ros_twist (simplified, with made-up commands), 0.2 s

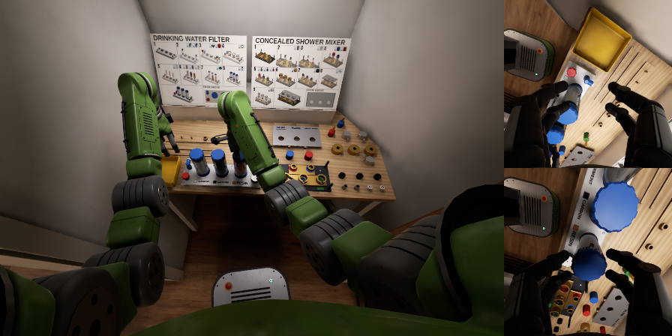R 561 -12 173, 0 0 -100, 97 23 0, 54, tips 18 -35 146, 18 35 147, -18 36 146, -18 -35 146. L 611 245 216, 0 0 -100, 94 33 0, 58, tips 19 37 147, 18 -37 146, -18 -37 147, -18 36 146. Base. Camera 103 -7 846, 51 -6 -86, -12 -99 0

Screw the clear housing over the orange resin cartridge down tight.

right_twist: {linear: {x: 0.002, y: -0.001, z: 0.004}, angular: {x: 0.00, y: 0.01, z: 1.87}}
right_gripper: {position: 0.055}
right_thumb: {thumb_x: 0.000, thumb_y: 0.000, thumb_z: 0.000}
right_index: {index_x: 0.000, index_y: 0.000, index_z: 0.000}
right_middle: {middle_x: 0.000, middle_y: 0.000, middle_z: 0.000}
right_ring: {ring_x: 0.000, ring_y: 0.000, ring_z: 0.000}
left_twist: {linear: {x: 0.000, y: 0.000, z: 0.000}, angular: {x: 0.00, y: 0.00, z: 0.00}}
left_gripper: {position: 0.059}
left_thumb: {thumb_x: 0.000, thumb_y: 0.000, thumb_z: 0.000}
left_index: {index_x: 0.000, index_y: 0.000, index_z: 0.000}
left_middle: {middle_x: 0.000, middle_y: 0.000, middle_z: 0.000}
left_ring: {ring_x: 0.000, ring_y: 0.000, ring_z: 0.000}
cmd_vel: {linear: {x: 0.000, y: 0.000}, angular: {z: 0.00}}
